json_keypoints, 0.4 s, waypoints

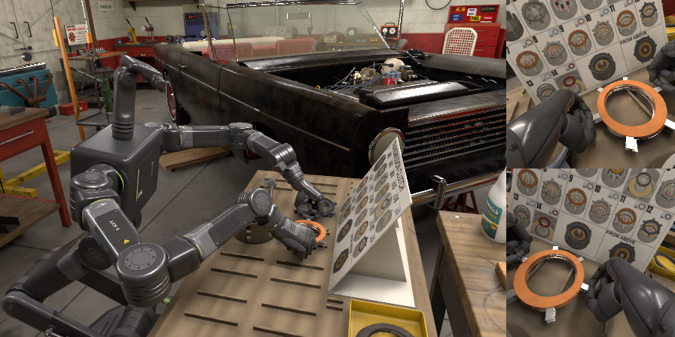R 609 -166 25, 7 33 -94, 98 -20 0, 0, tips 17 42 106, 19 52 107, 7 44 68, -10 41 61, -21 40 55. L 638 -7 24, -6 -33 -94, -98 19 0, 0, tips 17 -42 106, 19 -50 107, 7 -43 69, -10 -41 61, -21 -41 55. Base. Camera 589 -1014 642, -11 91 -40, 99 11 -3
{"right": {"points": [601.0, -205.8, 138.0, 599.0, -164.0, 25.1, 618.7, -168.0, 25.0], "thumb": [16.7, 41.6, 105.9], "index": [19.1, 52.2, 107.2], "middle": [6.5, 43.6, 68.2], "ring": [-9.7, 41.1, 60.6], "little": [-21.3, 40.3, 55.4]}, "left": {"points": [645.2, 32.6, 137.2, 627.9, -5.1, 24.1, 647.5, -8.9, 24.2], "thumb": [16.8, -41.9, 106.1], "index": [19.5, -50.2, 107.1], "middle": [6.6, -43.4, 68.5], "ring": [-9.8, -40.9, 60.6], "little": [-21.0, -40.6, 54.7]}, "base": [0.0, 0.0, 0.000]}

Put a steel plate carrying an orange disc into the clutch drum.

{"right": {"points": [600.2, -201.9, 144.2, 598.2, -160.0, 31.4, 617.8, -163.9, 31.4], "thumb": [17.5, 42.2, 105.4], "index": [18.8, 51.9, 107.1], "middle": [6.4, 43.6, 68.7], "ring": [-9.8, 40.4, 61.3], "little": [-21.4, 40.2, 56.0]}, "left": {"points": [644.0, 28.9, 143.5, 626.8, -8.9, 30.5, 646.4, -12.8, 30.5], "thumb": [17.4, -43.3, 105.4], "index": [19.7, -48.8, 106.5], "middle": [6.6, -43.4, 68.4], "ring": [-9.8, -40.9, 60.5], "little": [-20.9, -40.7, 54.6]}, "base": [0.0, -0.1, 0.000]}
